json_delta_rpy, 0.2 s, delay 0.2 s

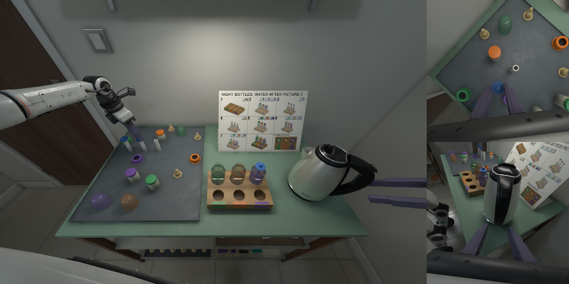R 470 -437 129, 28 67 -68, 92 -38 0, 55. L 571 471 107, 16 -8 -98, -45 -90 0, 32. Base. Head 12 44. Camera 150 17 556, 70 15 -69, 21 -98 0

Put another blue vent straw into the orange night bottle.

{"left": {"grip": 0.07}}
